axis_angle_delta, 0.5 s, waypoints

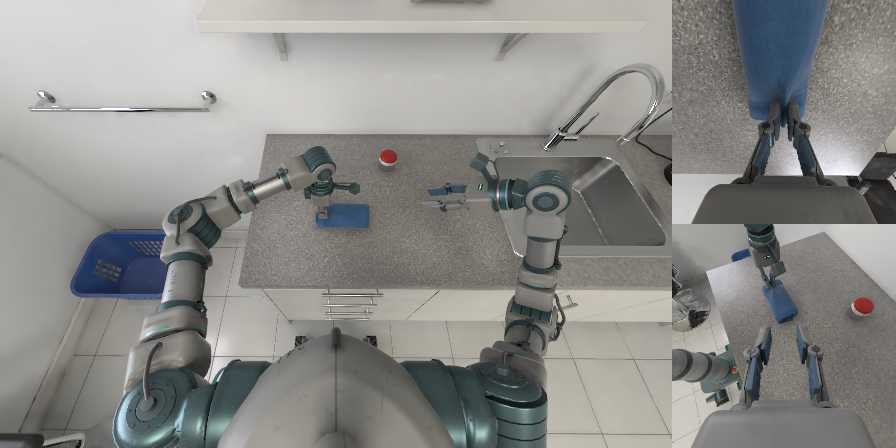R 444 -233 1144, 35 74 -57, 91 -42 1, 33. L 519 36 962, 0 -1 -100, -100 3 0, 7. Base. Head 0 60. Camera 69 -3 1675, 50 0 -87, 0 -100 0

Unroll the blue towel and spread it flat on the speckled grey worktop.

right position: 0.0 0.6 0.2; rotation: 0.64 -0.51 -0.57 0.9
left position: 0.0 0.0 1.4; rotation: -0.19 -0.23 0.95 3.7; gripper: 0.4
base: 0.0 0.0 0.0
head: 0.0 -0.1
